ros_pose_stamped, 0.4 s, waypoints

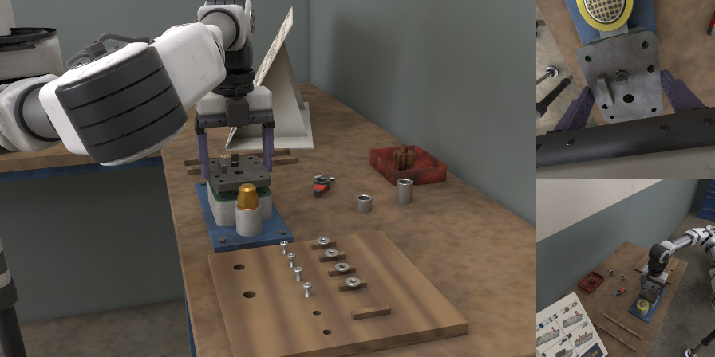R 541 4 82, 0 0 -100, 100 -1 0, 88. Base. Camera 400 -822 383, 21 91 -36, 97 -24 -3
pose: {position: {x: 0.5409, y: 0.0036, z: 0.0820}, orientation: {x: 0.711, y: 0.703, z: -0.001, w: 0.000}}
gripper: {position: 0.0876}
base: {forward: 0.0000, left: 0.0000, turn_left: 0.000}

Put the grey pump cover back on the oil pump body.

pose: {position: {x: 0.5411, y: 0.0036, z: 0.0824}, orientation: {x: 0.711, y: 0.703, z: -0.001, w: 0.001}}
gripper: {position: 0.0776}
base: {forward: 0.0001, left: 0.0000, turn_left: 0.000}
